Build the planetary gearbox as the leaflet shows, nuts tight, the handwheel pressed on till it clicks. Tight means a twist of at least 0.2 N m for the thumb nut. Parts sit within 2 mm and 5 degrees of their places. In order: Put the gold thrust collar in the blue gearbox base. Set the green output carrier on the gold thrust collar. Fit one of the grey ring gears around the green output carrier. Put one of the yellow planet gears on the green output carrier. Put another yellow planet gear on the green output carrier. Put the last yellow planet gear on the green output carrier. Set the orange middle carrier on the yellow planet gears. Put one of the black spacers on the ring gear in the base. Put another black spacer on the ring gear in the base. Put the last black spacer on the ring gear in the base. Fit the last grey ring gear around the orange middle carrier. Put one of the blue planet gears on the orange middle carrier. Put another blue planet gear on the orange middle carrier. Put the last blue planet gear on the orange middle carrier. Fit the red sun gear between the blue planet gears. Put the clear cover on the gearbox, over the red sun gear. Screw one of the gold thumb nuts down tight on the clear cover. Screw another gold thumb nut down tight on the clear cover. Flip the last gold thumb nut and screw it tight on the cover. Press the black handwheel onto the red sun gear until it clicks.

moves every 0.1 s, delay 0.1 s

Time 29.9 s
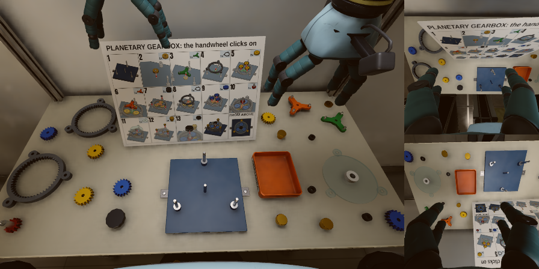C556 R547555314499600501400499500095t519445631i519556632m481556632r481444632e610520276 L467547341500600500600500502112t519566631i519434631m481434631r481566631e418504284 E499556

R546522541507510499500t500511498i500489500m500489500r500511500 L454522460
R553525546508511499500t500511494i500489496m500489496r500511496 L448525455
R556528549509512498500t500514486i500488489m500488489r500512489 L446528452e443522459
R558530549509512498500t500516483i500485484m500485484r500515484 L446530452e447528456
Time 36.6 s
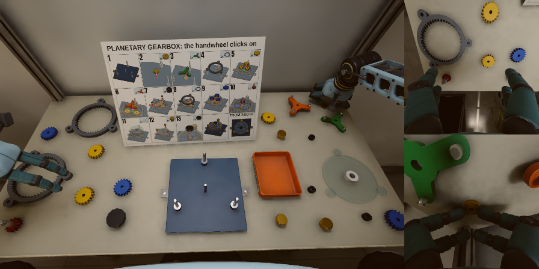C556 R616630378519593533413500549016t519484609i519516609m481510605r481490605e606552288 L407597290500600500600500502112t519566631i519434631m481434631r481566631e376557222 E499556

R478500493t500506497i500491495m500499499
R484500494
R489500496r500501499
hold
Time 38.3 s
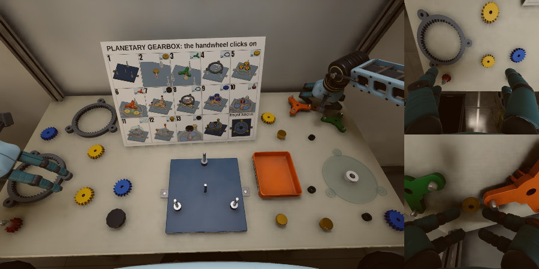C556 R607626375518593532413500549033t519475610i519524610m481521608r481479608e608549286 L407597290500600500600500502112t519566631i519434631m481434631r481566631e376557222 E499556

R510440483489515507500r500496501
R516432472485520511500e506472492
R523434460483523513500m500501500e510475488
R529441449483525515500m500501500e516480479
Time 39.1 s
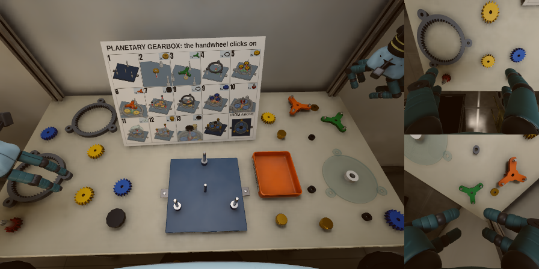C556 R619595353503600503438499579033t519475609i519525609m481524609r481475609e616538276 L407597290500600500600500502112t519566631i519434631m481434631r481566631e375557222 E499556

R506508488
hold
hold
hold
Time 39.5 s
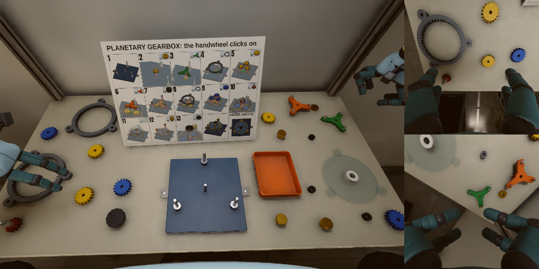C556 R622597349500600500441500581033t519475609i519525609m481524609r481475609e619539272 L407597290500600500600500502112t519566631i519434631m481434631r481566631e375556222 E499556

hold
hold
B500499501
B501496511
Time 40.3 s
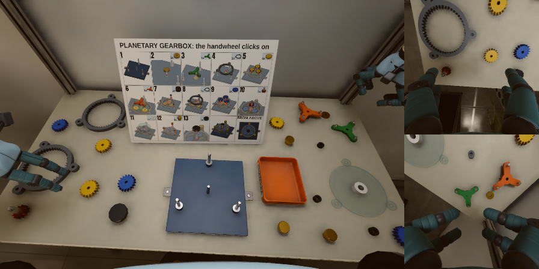C556 R622596349500600500441500581033t519475609i519525609m481524609r481475609e619539270 L407597290500600500600500502112t519566631i519434631m481434631r481566631e375556224 E499556

B504486535
B502494517
hold
hold
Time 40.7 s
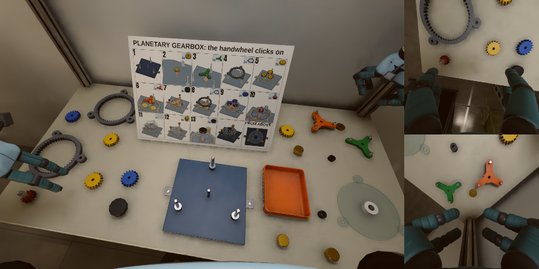C556 R621597349500600499441500581033t519475609i519525609m481524609r481475609e618539272 L407596290500600500600500502112t519566631i519434631m481434631r481566631e375557221 E499556

hold
hold
R501500500
R500495499
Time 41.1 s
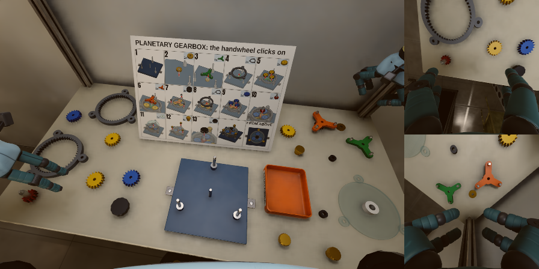C556 R622597349500600500441500581033t519475609i519525609m481524609r481475609e619539272 L407597290500600500600500502112t519566631i519434631m481434631r481566631e375556222 E499556

R499494499
R498510500
R498532501
R498548502
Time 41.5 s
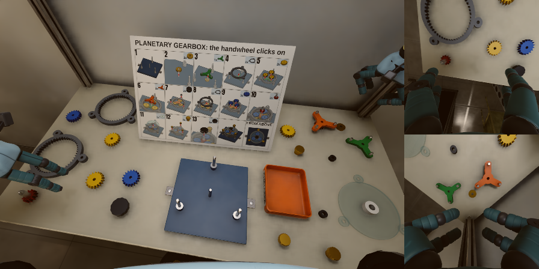C556 R621599349500600500441500581033t519475609i519525609m481524609r481475609e619540273 L407597290500600500600500502112t519566631i519434631m481434631r481566631e376557222 E499556

R498550501
R499539500
R499527499
R500514498
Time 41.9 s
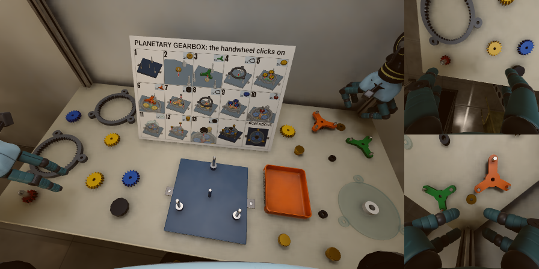C556 R621612350500600499441501581033t519475609i519525609m481524609r481475609e618543274 L407597290500600500600500502112t519566631i519434631m481434631r481566631e375556222 E499556

hold
hold
R500500499
hold
hold
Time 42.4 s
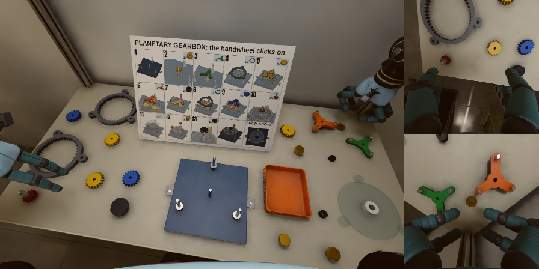C556 R621615350500600500441500581033t519475609i519525609m481524609r481475609e618545275 L407597290500600500600500502112t519566631i519434631m481434631r481566631e375556222 E499556

R501504501
R503511502
R505523503
R506532503
R505536503
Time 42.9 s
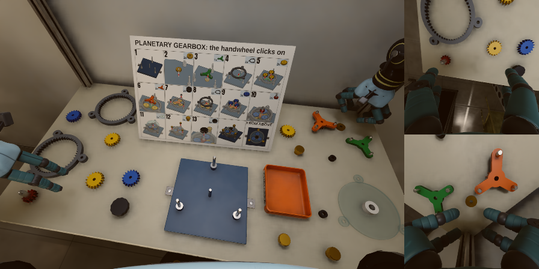C556 R622618350500600500441500581033t519475609i519525609m481524609r481475609e617546276 L407597290500600500600500502112t519566631i519434631m481434631r481566631e375556222 E499556

R503534501
R501527500
R500519499
hold
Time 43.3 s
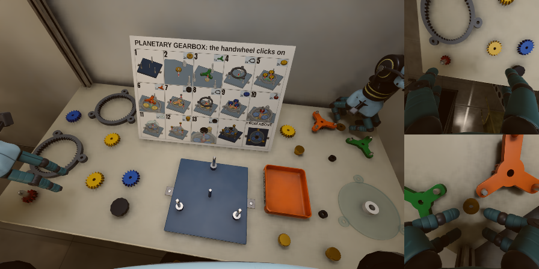C556 R623629351500600499441500581033t519475609i519525609m481524609r481475609e614550279 L407597290500600500600500502112t519566631i519434631m481434631r481566631e375556222 E499556

R500505499
hold
hold
hold
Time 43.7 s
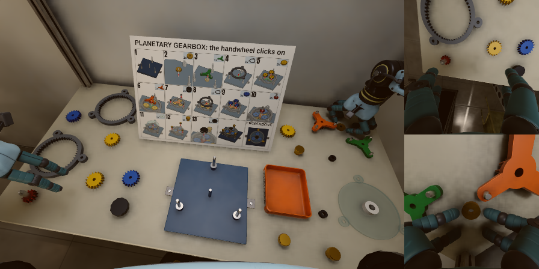C556 R623632351500600500441500581033t519475609i519525609m481524609r481475609e614551280 L407597290500600500600500502112t519566631i519434631m481434631r481566631e375557222 E499556

hold
Rt500512500i500488500m500489500r500511500
Rt500502499i500497499m500497499r500503499
Rt500503500i500496500m500496500r500504500
Rt500500499i500500499m500495499r500505500
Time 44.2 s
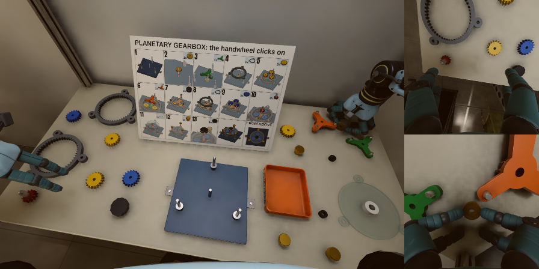C556 R623632351500600500441500581024t519480609i519520610m481519609r481481609e614551280 L407597290500600500600500502112t519566631i519434631m481434631r481566631e375556222 E499556

Rt500501500m500495500r500504501
Rm500495500r500505500
Ri500499500m500500499r500500499
Rt500503498i500496498m500498498r500502498
Rt500505497i500493496m500496496r500504496
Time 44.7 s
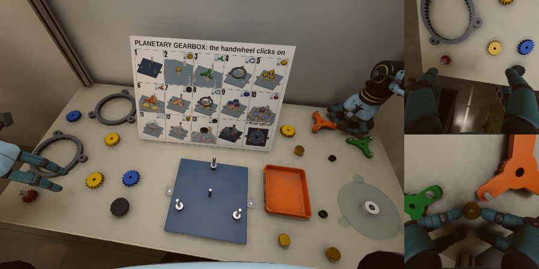C556 R623632351500600500441500581024t519480609i519520609m481515609r481485609e614551280 L407597290500600500600500502112t519566631i519434631m481434631r481566631e375556222 E499556

Rm500496497r500504497
Rt500502500i500496499m500498500r500502500
Rt500501501r500501501
Rt500502501i500497500m500499501r500501501
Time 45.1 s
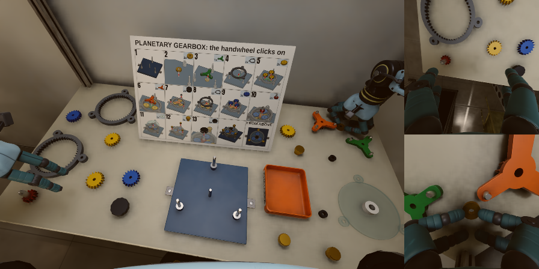C556 R623632351500600500441500581017t519483607i519516607m481512606r481488607e614551280 L407597290500600500600500502112t519566631i519434631m481434631r481566631e376557222 E499556

Rt500503499i500496498m500498499r500502499
Ri500494498m500497499r500503499
Rt500504498i500493497m500497498r500504498
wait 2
R500499499
R500497499
R500495499
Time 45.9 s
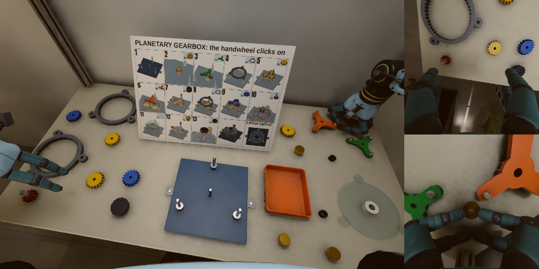C556 R623632351500600500441500581016t519484608i519516608m481509605r481492605e614551280 L407597290500600500600500502112t519566631i519434631m481434631r481566631e376556222 E499556

R500491499t500505498i500492496m500498500
R499486499
R498479498
R489469494
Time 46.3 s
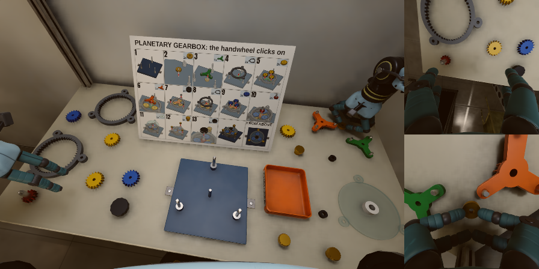C556 R623629351500600500441500581016t519484608i519516609m481507605r481492605e614550279 L407597290500600500600500502112t519566631i519434631m481434631r481566631e375556222 E499556

R478462488500499500500
R460463480500491500500e515482477 Le500499502
R444469472500481500500e514485477
R433478466500473500500
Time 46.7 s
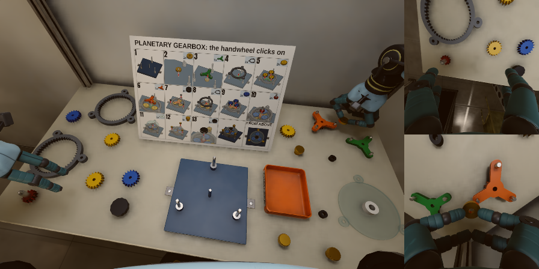C556 R615618348500600500438500578016t519484609i519516609m481507605r481492605e618546274 L407597290500600500600500502112t519566631i519434631m481434631r481566631e375557222 E499556

R427484463500469501500
R426488462499468501500
R426489462499468501500
R426491463499468501500
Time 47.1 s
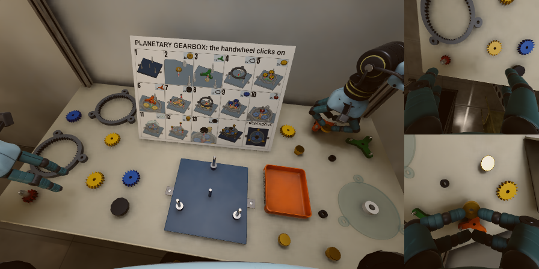C556 R592613337501600501416500554016t519484609i519516609m481507605r481492605e622543267 L407597290500600500600500502112t519566631i519434631m481434631r481566631e375556222 E499556

R425492462499468501500e493495512
R425494462499467500500e490492518
R425495462499467500500
R425495462499467501500
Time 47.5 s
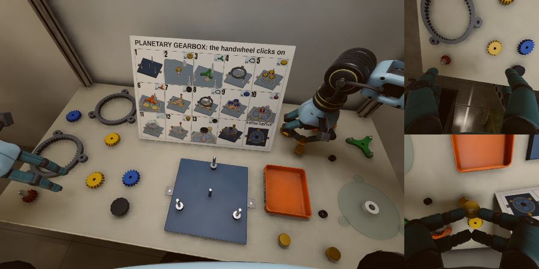C556 R568610325501600501402501521016t519484609i519516609m481507605r481492605e621542270 L407597290500600500600500502112t519566631i519434631m481434631r481566631e375556222 E499556

R425496462499467501500
R425497462499467501500
R425498462499468501500
R425499462499468501500
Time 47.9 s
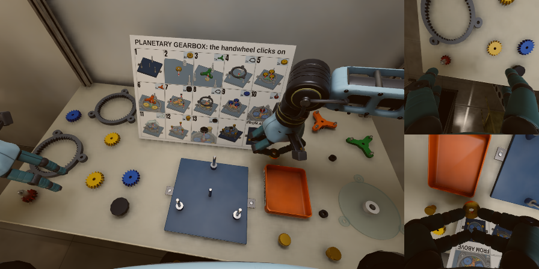C556 R544608314501600501401501484016t519484609i519516609m481507605r481492605e614539280 L407596290500600500600500502112t519566631i519434631m481434631r481566631e376556222 E499556

R425499462499468501500e445494545
R426500462499470501500
R429501463499473501500
R437504466499482501500
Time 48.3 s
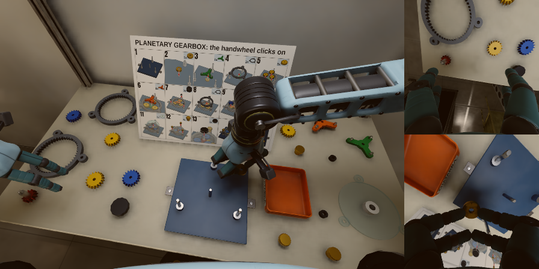C556 R521609303501600501412501452016t519484609i519516609m481507605r481492605e597538295 L407597290500600500600500502112t519566631i519434631m481434631r481566631e376556222 E499556

R448507471
R466510481500496502500
R483513489
R494511495
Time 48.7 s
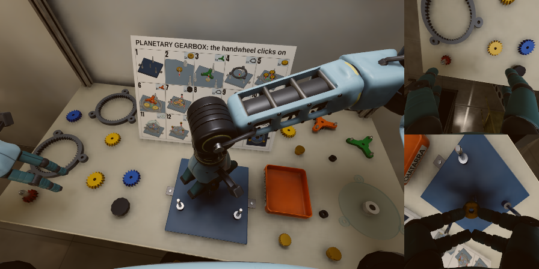C556 R505611295501600500419501442016t519484609i519516609m481507605r481492605e580539303 L408597290500600500600500502112t519566631i519434631m481434631r481566631e376556222 E499556

R499507498
hold
hold
hold
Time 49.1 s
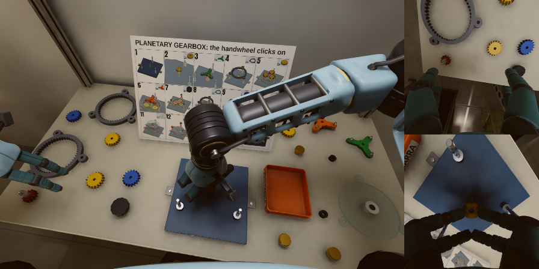C556 R504614294500600500419500442016t519484609i519516609m481507605r481492605e577541304 L407597290500600500600500502112t519566631i519434631m481434631r481566631e376556222 E499556

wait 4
R502500499
hold
hold
R502499499
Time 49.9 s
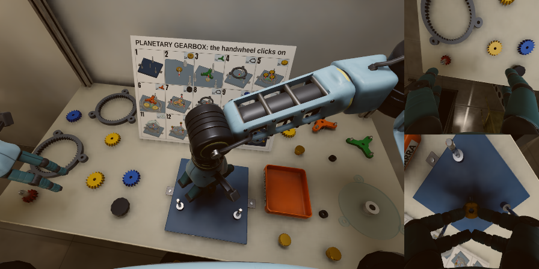C556 R504614294500600500419500442016t519484609i519516609m481507605r481492605e578541304 L407597290500600500600500502112t519566631i519434631m481434631r481566631e376556222 E499556

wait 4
R503500498499500500500i500491494r500501500
R503501497
R503504498
R502506498
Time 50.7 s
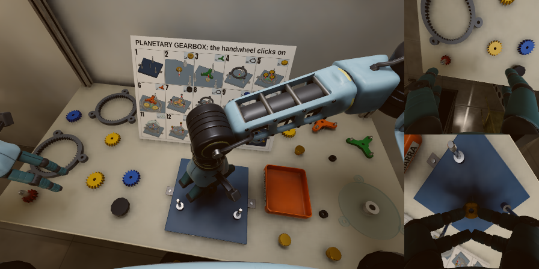C556 R505614294500600500419500442016t519484609i519516609m481507605r481492605e579541304 L407597290500600500600500502112t519566631i519434631m481434631r481566631e376556222 E499556

R501507499
R501507499
R501507499
R501507499
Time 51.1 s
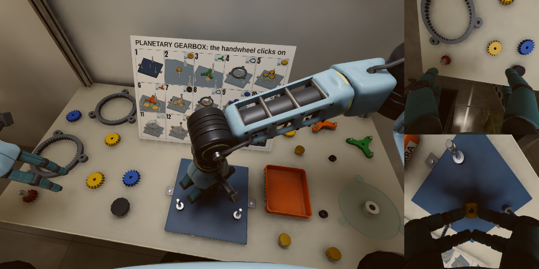C556 R505616294500600499419500442016t519484609i519516608m481507605r481493605e578542304 L407597290500600500600500502112t519566631i519434631m481434631r481566631e376556222 E499556

R501499499
R501498500t500506497i500493497
hold
hold
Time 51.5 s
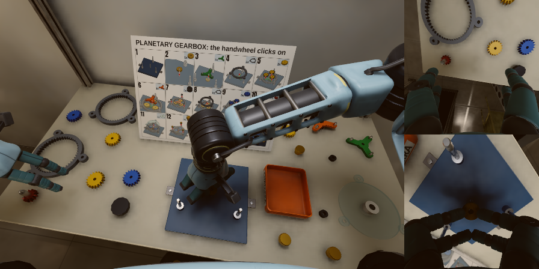C556 R505616294500600499419500442016t519484609i519515608m481507605r481493605e578542304 L408597290500600500600500502112t519566631i519434631m481434631r481566631e376556222 E499556

hold
hold
R501498499
R501496499
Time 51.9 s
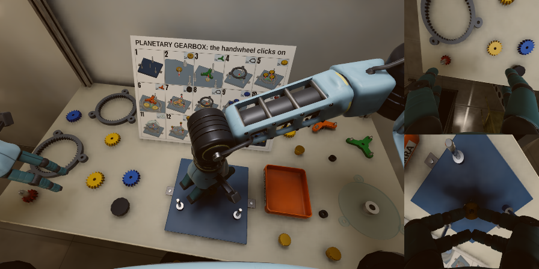C556 R505616294500600499419500442015t519484609i519516608m481507605r481493605e578542304 L407597290500600500600500502112t519566631i519434631m481434631r481566631e376556222 E499556

R501496499
hold
hold
hold
R501500499500500499500
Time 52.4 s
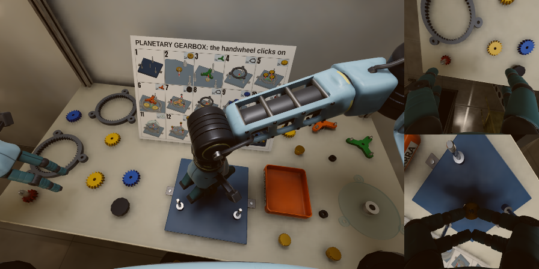C556 R505615294500600500419500442015t519484609i519516608m481507605r481493605e579542304 L407597290500600500600500502112t519566631i519434631m481434631r481566631e376556222 E499556

R500500499499500496500
R500500499498500493500
hold
R500500500499500496500
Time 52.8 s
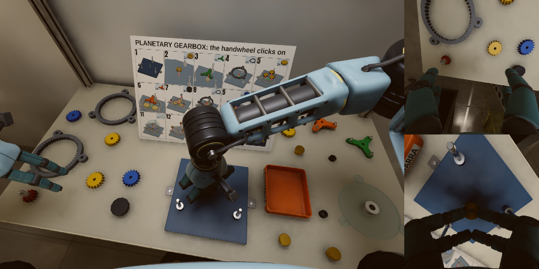C556 R505615294504600498419503442015t519484609i519516608m481507605r481493605e576542304 L407597290500600500600500502112t519566631i519434631m481434631r481566631e376556222 E499556

R501502499
R502505499
R502507499
R501507499
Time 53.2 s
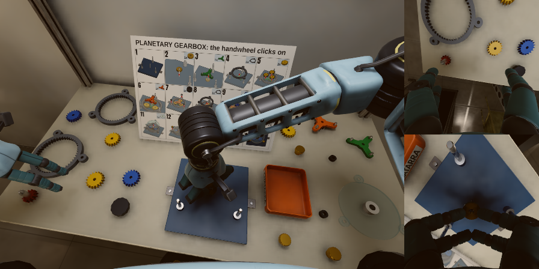C556 R505616294507600497419504441015t519484609i519516608m481507605r481493605e574542305 L407597290500600500600500502112t519566631i519434631m481434631r481566631e376556222 E499556

R501507499
R501508500
R501508499
R501508499
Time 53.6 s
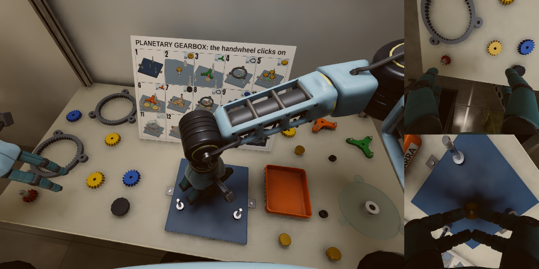C556 R505618294507600497419504442015t519484609i519516609m481507605r481493605e574543305 L407597290500600500600500502112t519566631i519434631m481434631r481566631e376556222 E499556

R501507499
R501507500
R501507500
R501507500
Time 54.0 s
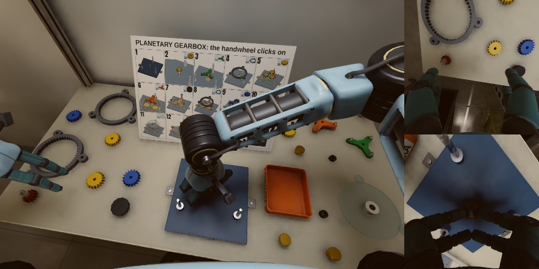C556 R505621294507600497419504441015t519484609i519516609m481507605r481493605e574544305 L407597290500600500600500502112t519566631i519434631m481434631r481566631e376556222 E499556

R501507499
R501507499
R501508499
R501508500
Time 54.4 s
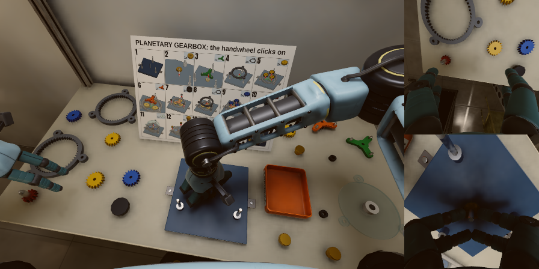C556 R505623294507600498419504441015t519484609i519516609m481507605r481493605e573546305 L407597290500600500600500502112t519566631i519434631m481434631r481566631e376556222 E499556

R501507500
R501507500
R501507499
R501507499
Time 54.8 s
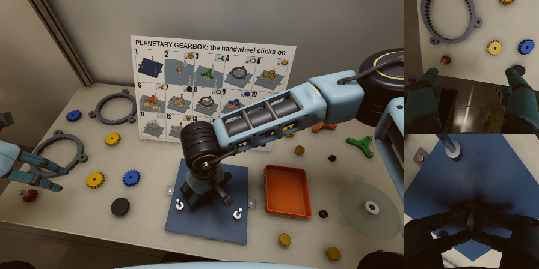C556 R505626294507600498419504441015t519484609i519516609m481507605r481493605e573547305 L407597290500600500600500502112t519566631i519434631m481434631r481566631e376556222 E499556

R501507499
hold
hold
hold
